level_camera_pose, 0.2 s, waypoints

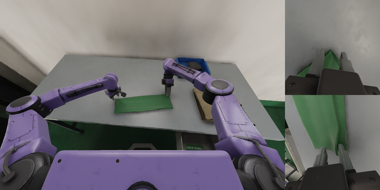R 194 611 407, 6 84 -54, -9 54 83, 29. L -208 613 378, -13 98 11, 65 0 76, 37. Base. Head 0 57. Camera 1455, 0 84 54, 100 0 0
R548653352506584446491554583029 L448653345487598511565500576037 B500500500 E500500

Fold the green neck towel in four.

R548648353505587451494549587034 L448648345487598511565500576041
